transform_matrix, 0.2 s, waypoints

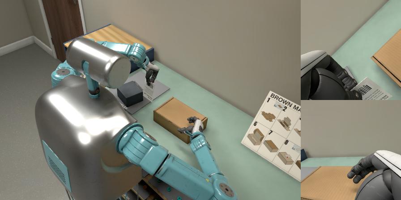R 446 -113 119, 4 83 -56, 99 4 12, 62, tips 15 9 124, 21 85 125, 4 86 125. L 473 159 208, -16 0 -99, -99 0 16, 0, tips 15 -38 124, 21 -49 125, 4 -50 125. Base. Camera -326 -693 1146, 51 54 -67, 73 -69 0
right matrix: -0.125 0.991 0.037 0.446 0.558 0.040 0.829 -0.113 0.820 0.124 -0.558 0.119; gripper: 0.062; thumb: 0.015 0.009 0.124; index: 0.021 0.085 0.125; middle: 0.004 0.086 0.125
left matrix: 0.004 -0.986 -0.165 0.473 -1.000 -0.003 -0.002 0.159 0.001 0.165 -0.986 0.208; gripper: 0.000; thumb: 0.015 -0.038 0.124; index: 0.021 -0.049 0.125; middle: 0.004 -0.050 0.125
base: 0.000 0.000 0.000

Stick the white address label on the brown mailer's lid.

right matrix: -0.126 0.991 0.036 0.446 0.557 0.040 0.829 -0.113 0.821 0.125 -0.558 0.119; thumb: 0.015 0.008 0.124; index: 0.022 0.085 0.125
left matrix: 0.030 -0.981 -0.190 0.475 -1.000 -0.028 -0.010 0.105 0.004 0.190 -0.982 0.206; thumb: 0.016 -0.049 0.121; index: 0.020 -0.043 0.123; middle: 0.005 -0.047 0.124
